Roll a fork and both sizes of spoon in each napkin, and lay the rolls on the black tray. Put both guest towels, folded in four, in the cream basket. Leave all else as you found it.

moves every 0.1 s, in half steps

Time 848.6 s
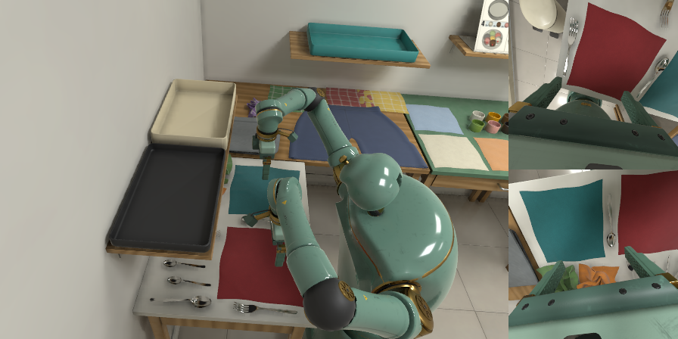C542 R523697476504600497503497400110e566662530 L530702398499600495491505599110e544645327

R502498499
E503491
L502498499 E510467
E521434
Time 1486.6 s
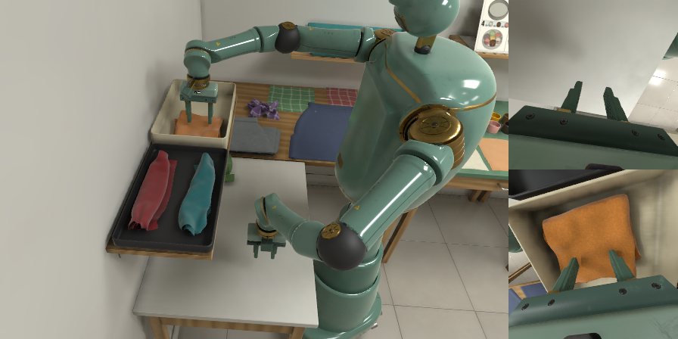C542 R468661488495599490400496508056e534603523 L523725404495600502600505499040e552634350

R504468506502500502500
R509462510504500504500
R507458510504500506500
R505460512502500506500
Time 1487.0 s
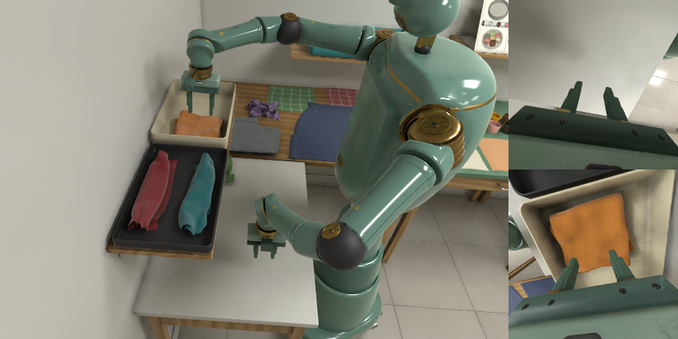C542 R469653490492599492401493508056e535598527 L523725404495600502600505499040e552634350

R505466510502500504500
R505474510502500504500
R504486506
R502494502
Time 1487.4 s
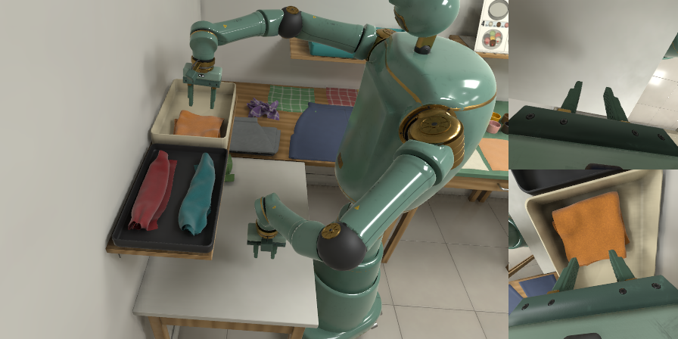C542 R469649492490599493401490507056e536594531 L523725404495600502600505499040e552634350

hold
hold
hold
R512498501
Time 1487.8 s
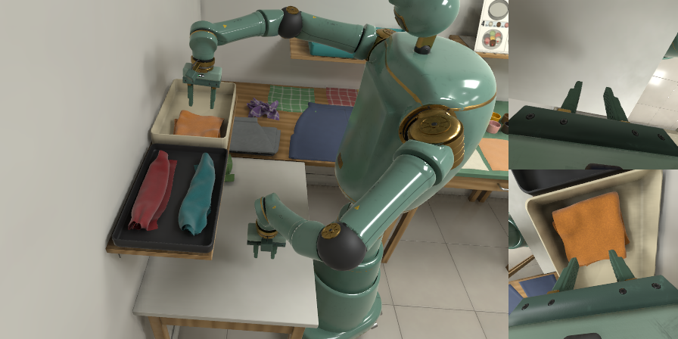C542 R469649492490599493401490507056e536594530 L523725404495600502600505499040e552634350

R526496503500500502500
R542494506500500504500
R555492509500500506500
R565490510500500506500
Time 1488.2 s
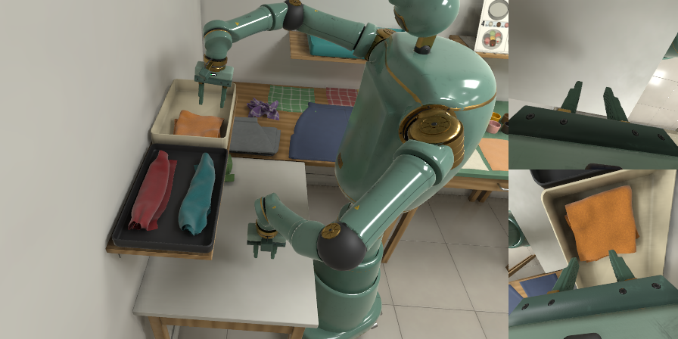C542 R477648493487599494401487507056e539592541 L523725404495600502600505499040e552634350

R565490508500500506500
R552494505500500504500
R534496504
R516498501500500500500
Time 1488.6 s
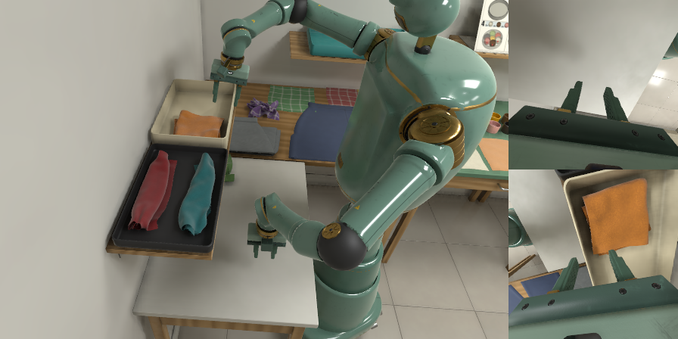C542 R488647494483598494402483507056e543590551 L523725404495600502600505499040e552634350

hold
R502500500
hold
R504500502500500500493 L500498502500500500503
R510500507 L499500514
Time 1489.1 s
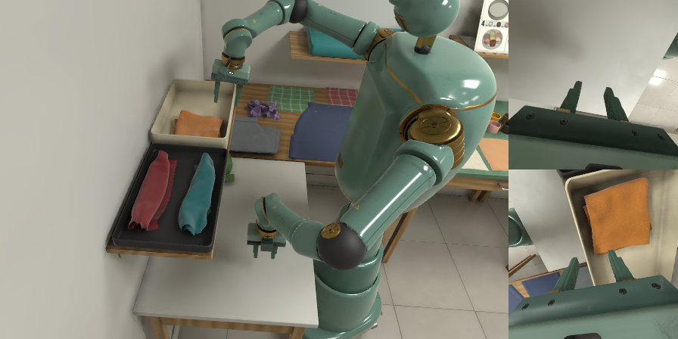C542 R489647494483598494402484507049e543590552 L523725404495600502600505499043e552634350

R519500517500500500495 L498500530502500502500
R532502530 L495498552504500504500
R544504540 L494496570506500506500
R550506543 L494498580506500508500
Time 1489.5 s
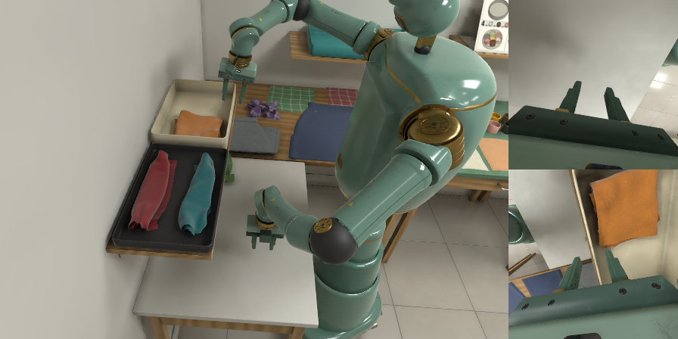C542 R495647500483598494402483507044e547590559 L522725414493600505600507499043e549636356

R550508541 L494500580506500508500
R548508543 L492500581506500506500
R547508547 L493498583506500506500
R541514548 L497500584506500506500
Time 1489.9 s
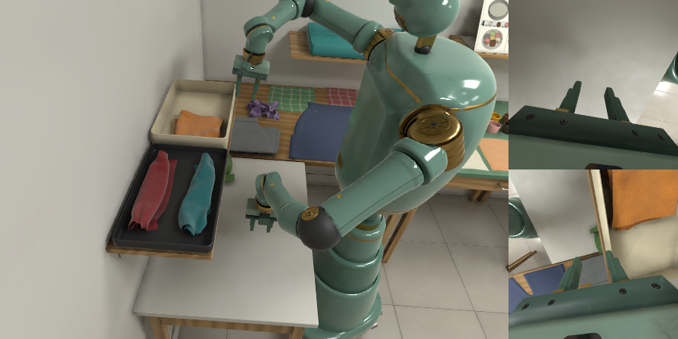C542 R505649509482598494402483507044e555591571 L520725432488599509599512500043e544640367

R535520546502502496500 L499500582506500506500
R524522545 L496504580508500506500e487512559
R519522545502500496500e528518531 L494506580508500506500
R517524549 L493502583508500506500
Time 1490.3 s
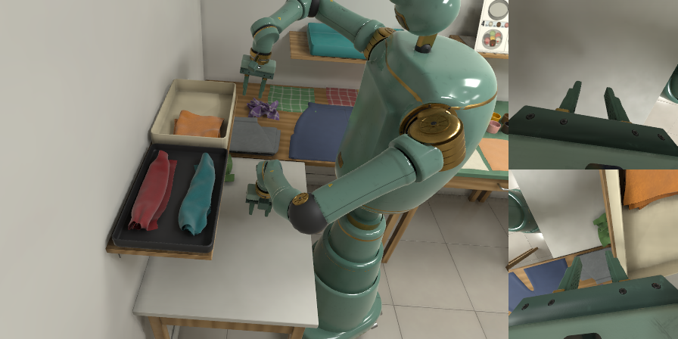C542 R510654519485599495401485508044e562593578 L519726449485598514599515501043e541643379

R519526551502500496500 L493498583506500506500
R519524549 L492496579506500506500
R517524547504500498500 L494498576508500506500
R517524547504500498500 L496502576508498506500
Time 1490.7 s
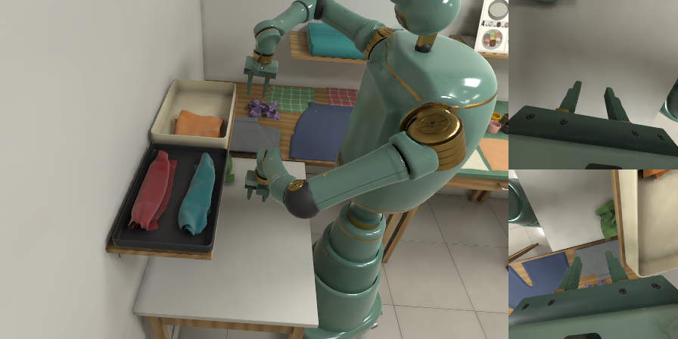C542 R514659529486599495401487508044e568597584 L518726464482597518598518501043e540646392

R517522545502500496500 L496504576508498504500
R514518537 L497504562506500504500
R509512526502500498500 L496502540
R507506512 L497502518502500502500
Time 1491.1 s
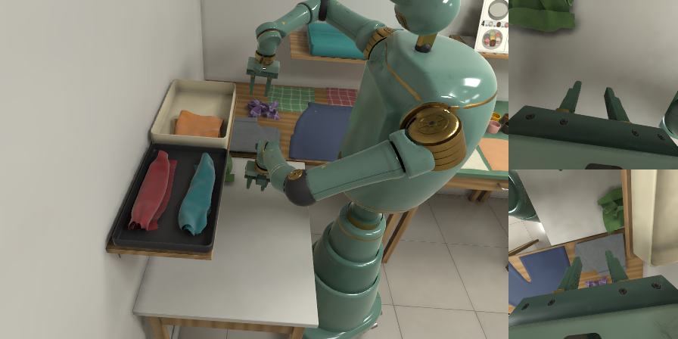C542 R516663537488599496401489507044e573599587 L517727479479595522598521503043e541648403

R502500502 L500500504
hold
hold
hold
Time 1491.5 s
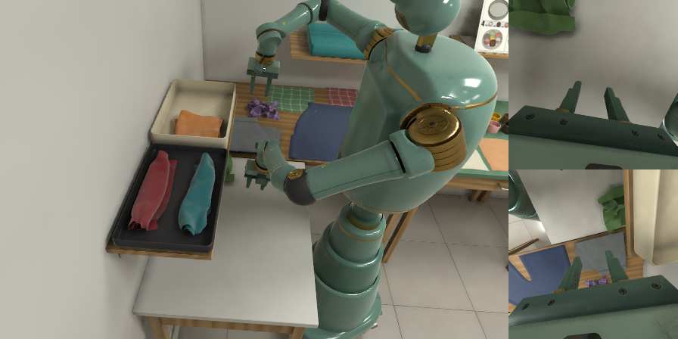C542 R517664538489599497401489507044e574599588 L517727480479595523598521503043e541648404

R500502500 L500498500
R500504500e500508502 Le496500498
R502508500e500518502
R502512500e502520502 Le494508494
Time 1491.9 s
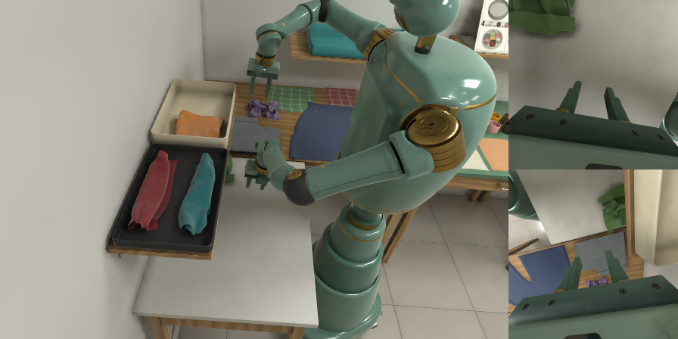C542 R517665538489599497401489507044e574601588 L517727480479595523598521503043e541649404

R500516500e500522502 Le492510494
R500520500e500526502 Le490512493
R500524500e500530502 Le488512493
R502526498e498534502 Le488514493
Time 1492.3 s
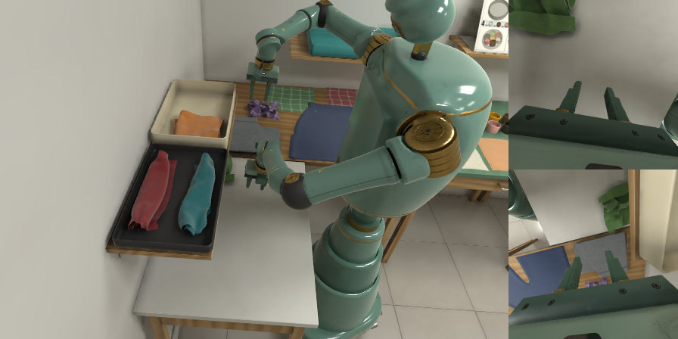C542 R517669538489599497401489507044e574606588 L517727480479595523598521503043e539651402

R502530498e498538502 Le488516493
R500534500e498540502 L500498500e485518491
R500536500e498544502 Le483520491
R500538500e498546504 L500498500e483520491
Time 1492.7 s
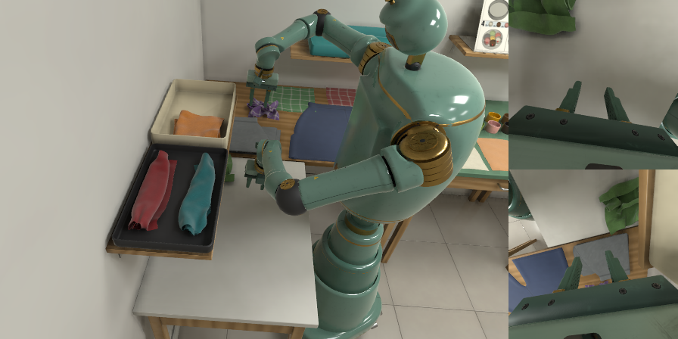C542 R517675538489599497401489507044e573615589 L517727480479595523598521503043e536655400

R500540500e498546504 Le484520493
R502542500e498546504 Le482520493
R502542500e498550504 Le482520493
R500544500e496550504 Le482520495
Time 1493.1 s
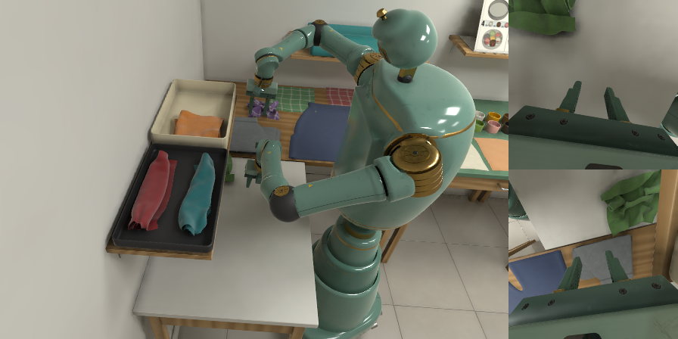C542 R517686538489599497401489507044e573625589 L517726480479595523598521503043e532659399

R500546500e496550502 L500498500e482520495
R500546500e496550504 Le482520495
R502544500e496550504 Le482520497
R502546498e496550504 Le482518497
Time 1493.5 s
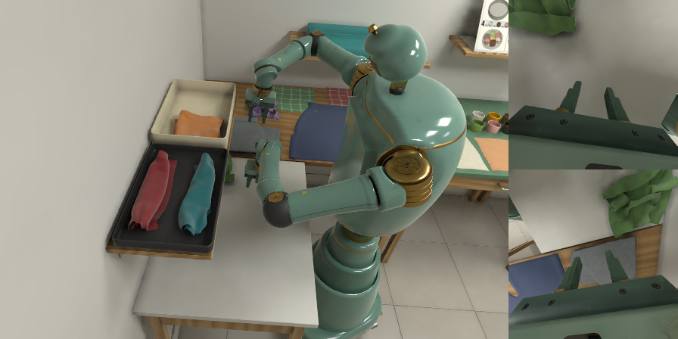C542 R517696538489599497401489507044e572636590 L517726480479595523598521503043e528664398

R500544498e496548504 Le482518499
R500540500e496546504 Le482518499
R502540500e496548504 Le482518499
R502538500e496548504 Le482516499
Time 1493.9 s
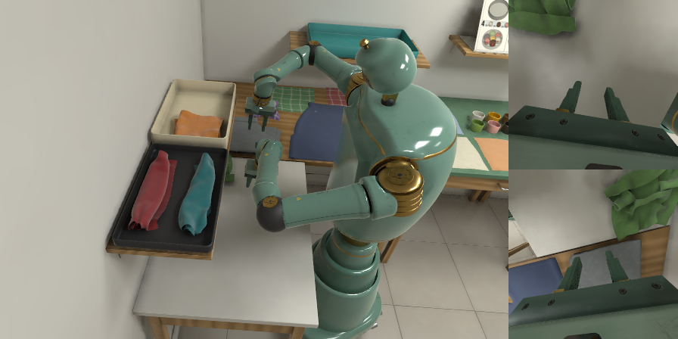C542 R517704538489599497401489507044e571646591 L517726480479595523598521503043e524668397

R500538500e496546504 Le482516499
R500536500e496544504 Le482516501
R502534500e496544504 Le482514501
R502532500e496542504 Le482514501
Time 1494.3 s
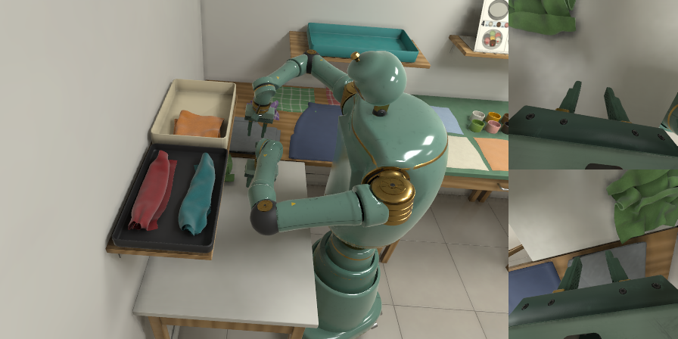C542 R517712538489599497401489507044e570656592 L517726480479595523598521503043e520671397

R500528500e494542504 L500502500e482514501
R500524500e496536504 Le484512501
R502522500e496530502 Le488508503
R502518498e498524502 Le492506502
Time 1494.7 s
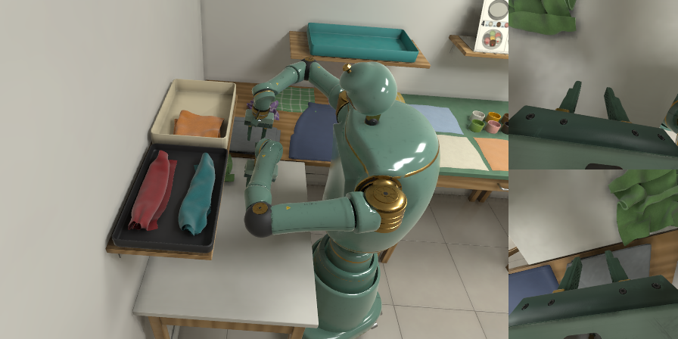C542 R517718538489599497401489507044e570663593 L516727480479595523598521503043e517673397

R502516498e498520502 Le494506500
R502512500e498518500
Re500512502
R500502500
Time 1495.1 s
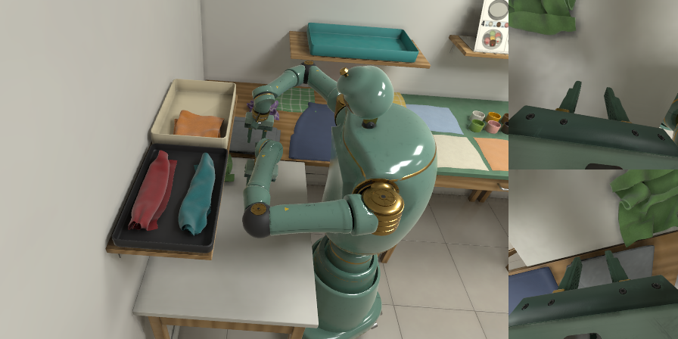C542 R517721538489599497401489507044e569667593 L516727480479595523598521503043e516674397

hold
hold
hold
R496504504498500502500 L499506510502498502500
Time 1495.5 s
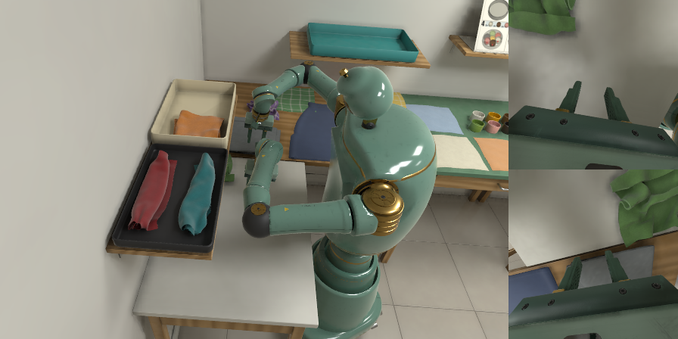C542 R517721538489599497401489507044e569667593 L516727480479595523598521503043e516674397

R490508509496498504500 L493512524502498504500
R485514519494496504500 L486518543504496506500
R481518527492494506500 L481522557506496508500
R478520531490492509500 L480526567509496510500
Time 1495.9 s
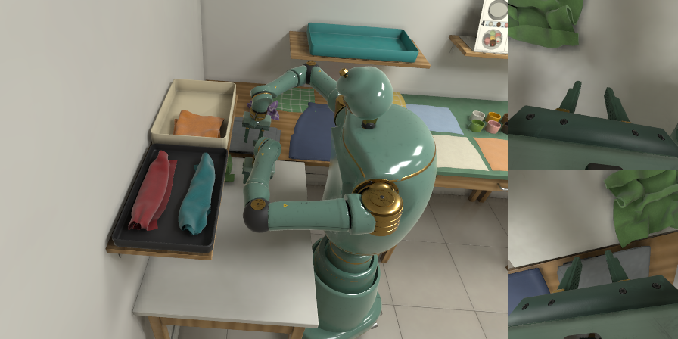C542 R513724543485599492401485504044e573668594 L513731490474593525596525506043e517678404

R478518529490492509500 L480528569509494510500
R477516525490494509500 L480526565509494510500
R479518519492494508500 L477522557508496508500
R479518513494494508500 L475516547508498506500
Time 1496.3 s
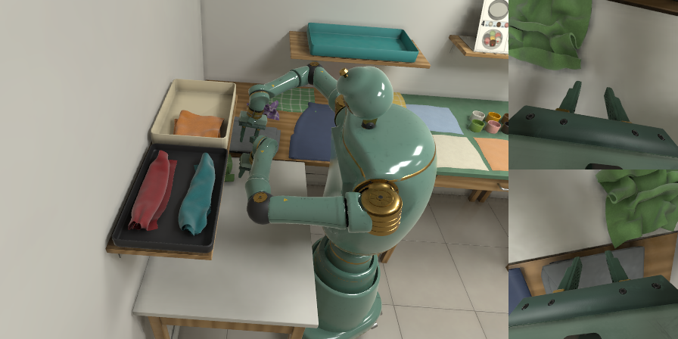C542 R508728548480597485402480500044e577669596 L508736503468590529595530511043e519683415

R480520507494494506500 L470514542506498504500
R478518503494494506500 L466514538506498504500
R478518503494494506500 L464516538506498504500
R478518503494494506500 L466516536504498504500
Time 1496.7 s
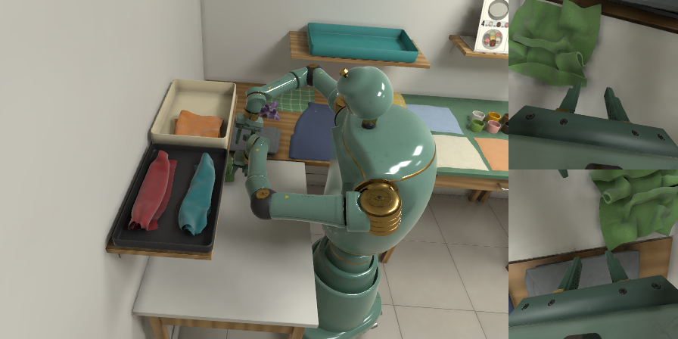C542 R503732549477595480403475497044e577671595 L501740512466588532594531514043e522686422

R482518505494496506500 L468514534504498504500
R486512505496498506500 L471512526504498500500
R488506503498498504500 L477514517504500494500
R492504500498498502500 L478514509503502490500
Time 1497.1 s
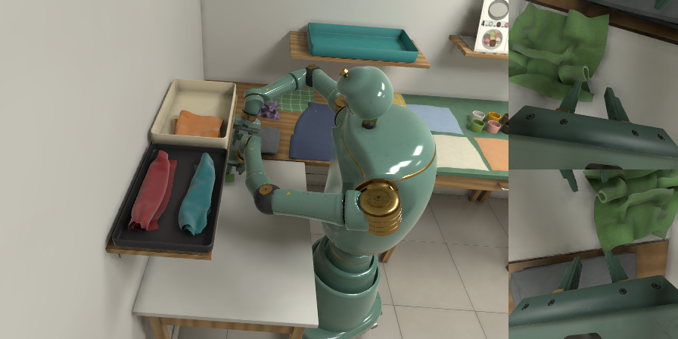C542 R500735550474594477404472496044e576672595 L496743516467588533594530515043e525688429

R496502500498500502500 L478514503503504490500
R498500500 L482514501503504488500
R498500500500500502500 L484512501501502488500
R498502500 L488510501502502492500
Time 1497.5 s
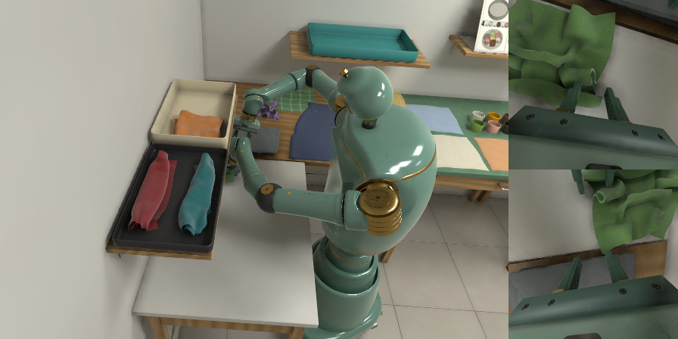C542 R499735550473593476404471496044e576672595 L491746517476591535597520513043e526689431

L492508500502502496500
L496504500
hold
hold
hold
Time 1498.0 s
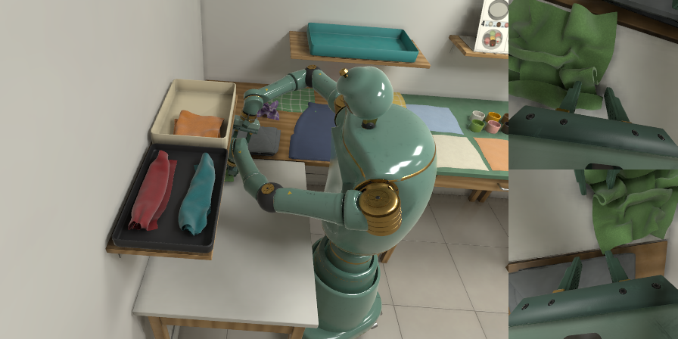C542 R499736550473593476404471496044e576672595 L490747517478591536597519512043e527690432

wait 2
L500498498
L500498498500500498500
hold
L500500500
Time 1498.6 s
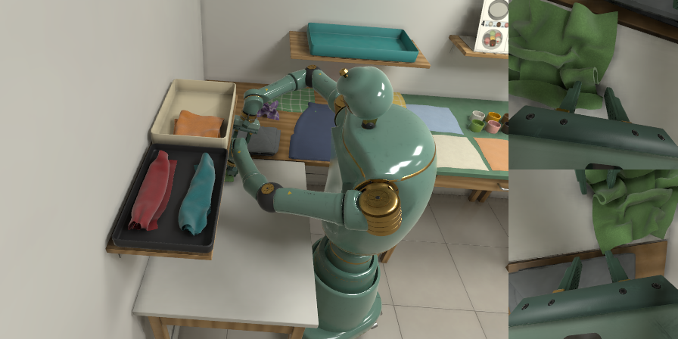C542 R499736550473593476404471496044e576672595 L490747517479591536598518512043e527690432

hold
L500498500500500502493
L500498498
L498498498500500500493
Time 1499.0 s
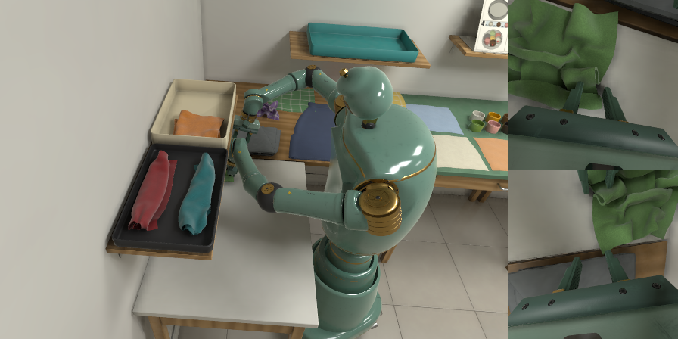C542 R499736550473593476404471496044e576672595 L490747517478591536597519512036e527690432

L496500498
L496500498500500500495
L496500496500498500500
L496500492498498498500
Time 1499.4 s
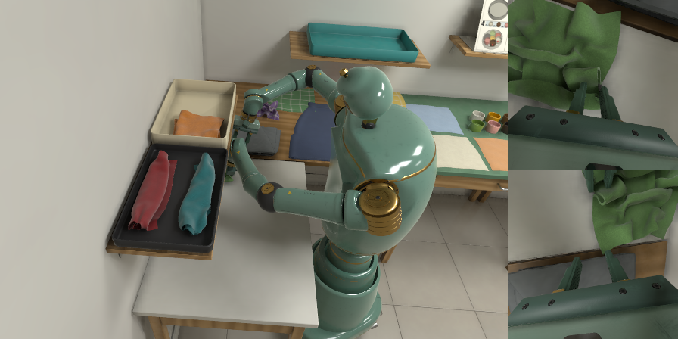C542 R499736550473593476404471496044e576672595 L489747516478591536597518513024e527690432

L497500488494496496500
L499500484492492496500
L501500480492492496500
L501500478490492495504
